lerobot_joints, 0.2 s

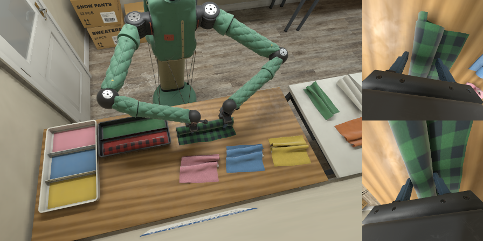R joints 87 27 -107 103 -93 74 -13, 696 4 39, -8 0 -100, 100 0 -8, 53. L joints 71 53 -87 114 72 -82 152, 694 241 42, 4 0 -100, 100 1 4, 70. Torso joints 688. Base. Camera 1195 -180 1272, -42 9 -90, 20 98 1
{"right_j1.pos": 87.2, "right_j2.pos": 26.8, "right_j3.pos": -106.8, "right_j4.pos": 103.5, "right_j5.pos": -92.7, "right_j6.pos": 74.1, "right_j7.pos": -13.1, "right_grip.pos": 48, "left_j1.pos": 71.3, "left_j2.pos": 53.3, "left_j3.pos": -87.4, "left_j4.pos": 113.6, "left_j5.pos": 72.2, "left_j6.pos": -81.9, "left_j7.pos": 151.8, "left_grip.pos": 64, "t1.pos": 688.5, "forward.pos": 0.0, "left.pos": 0.0, "turn_left.pos": 0.0}

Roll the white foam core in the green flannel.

{"right_j1.pos": 85.8, "right_j2.pos": 26.0, "right_j3.pos": -105.2, "right_j4.pos": 98.9, "right_j5.pos": -84.7, "right_j6.pos": 77.3, "right_j7.pos": -18.7, "right_grip.pos": 44, "left_j1.pos": 70.3, "left_j2.pos": 54.8, "left_j3.pos": -87.5, "left_j4.pos": 117.0, "left_j5.pos": 64.3, "left_j6.pos": -78.6, "left_j7.pos": 154.8, "left_grip.pos": 64, "t1.pos": 688.3, "forward.pos": 0.0, "left.pos": 0.0, "turn_left.pos": 0.0}
